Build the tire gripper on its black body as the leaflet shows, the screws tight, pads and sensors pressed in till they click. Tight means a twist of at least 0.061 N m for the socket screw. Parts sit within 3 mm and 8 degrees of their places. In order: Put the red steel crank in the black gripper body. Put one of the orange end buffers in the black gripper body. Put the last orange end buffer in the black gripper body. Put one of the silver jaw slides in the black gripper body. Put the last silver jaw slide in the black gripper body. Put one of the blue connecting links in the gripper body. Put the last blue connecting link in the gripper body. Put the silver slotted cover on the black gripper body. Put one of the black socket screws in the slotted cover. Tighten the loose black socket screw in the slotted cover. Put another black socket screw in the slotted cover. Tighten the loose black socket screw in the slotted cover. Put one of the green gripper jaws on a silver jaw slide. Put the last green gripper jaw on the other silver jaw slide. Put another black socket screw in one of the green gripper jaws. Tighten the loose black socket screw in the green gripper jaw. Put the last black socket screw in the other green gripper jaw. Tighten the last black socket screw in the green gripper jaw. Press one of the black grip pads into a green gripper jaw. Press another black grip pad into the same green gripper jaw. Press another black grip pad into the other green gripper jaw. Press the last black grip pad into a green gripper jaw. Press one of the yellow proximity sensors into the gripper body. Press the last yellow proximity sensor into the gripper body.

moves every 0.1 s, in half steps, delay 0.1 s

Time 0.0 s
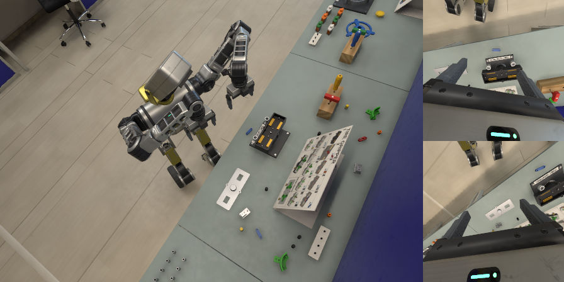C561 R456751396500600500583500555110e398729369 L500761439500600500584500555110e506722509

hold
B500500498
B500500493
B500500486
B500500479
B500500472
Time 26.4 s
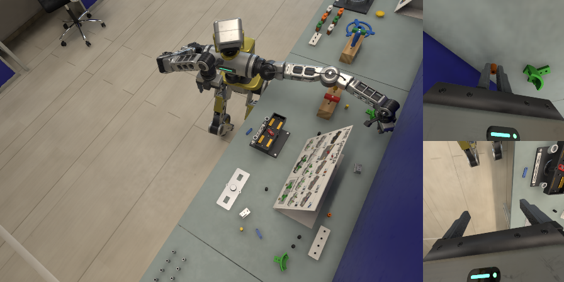C561 R468758450500600500590500457110e415736486 L670819417521598500502500600014e610761472

L425422493501538501500
L420426492501540501500
L418428494500542503500e494460549
L412436499500542503500e495468551
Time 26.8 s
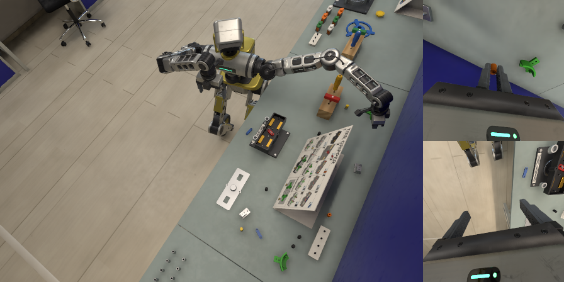C561 R468758450500600500590500457110e415736486 L654802415521598494531499595014e609748484

L406446504501540501500
L400458513500540500500
L396470520499542501500
L396484525500542503500
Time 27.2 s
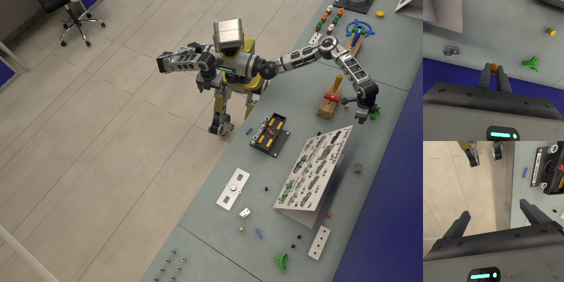C561 R468758450500600500590500457110e415736486 L634791417518598488558499582014e607742496

L395494531501540501500
L394498529501540501500
L391500526501542501500e504518534
L390502517503542503500e514532515
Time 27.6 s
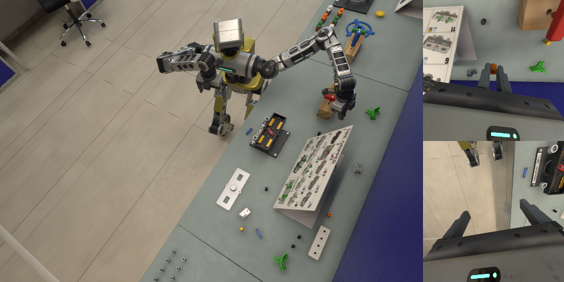C561 R468758450500600500590500457110e415736486 L612790423514598483579499561014e606743505

L389502507500542503500e513526496
L388500494500542503500
L389500482501542501500
L392502471501540501500
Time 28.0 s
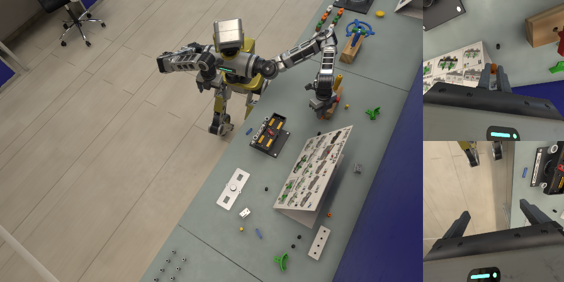C561 R468758450500600500591500457110e415736486 L589790424508598480594499534014e608746501

L394502464501540501500
L396502460500540503500
L397502459499540501500e491508408
L405500462499538501500e484504414
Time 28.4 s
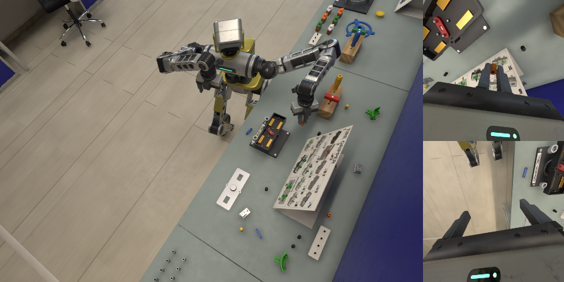C561 R468758450500600500590500457110e415736486 L566790417501598480600500505014e608748482

L412500464499536501500
L415500464499534501500
L414500465500534500500
L408502465500536500500
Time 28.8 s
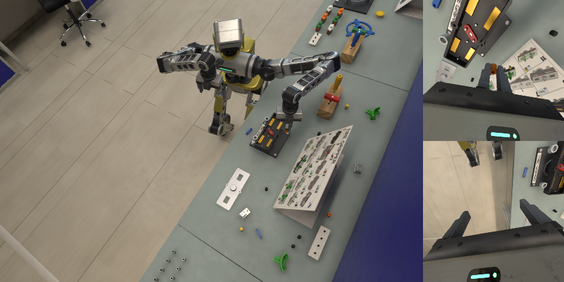C561 R468758450500600500591500457110e415736486 L547790410496598480598499479014e601744467

L402508465500538503500
L404522466498540504500
L425542477499536501500
L450552489499530501500
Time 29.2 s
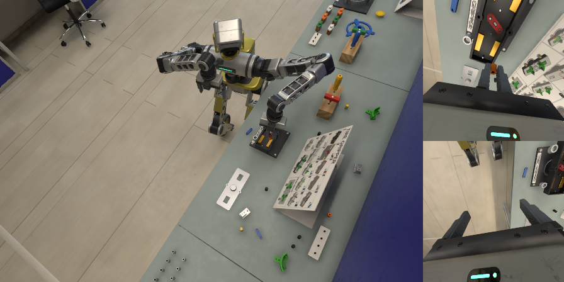C561 R468758450500600500590500457110e415736486 L526795403491598483587500451014e589736456

L475546496
L493534498499506501500
hold
L500506500
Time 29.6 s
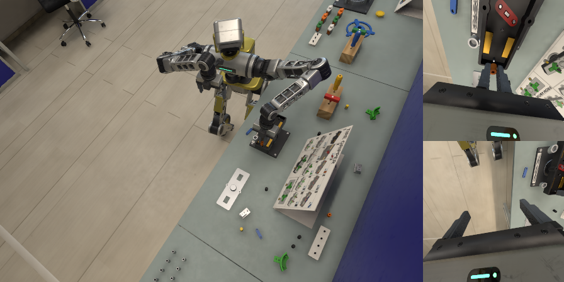C561 R468758450500600500591500457110e415736486 L523802402488598483583500444014e587738453

L500500500
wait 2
L500502500499500501500
L500502500497500503500
L501504499
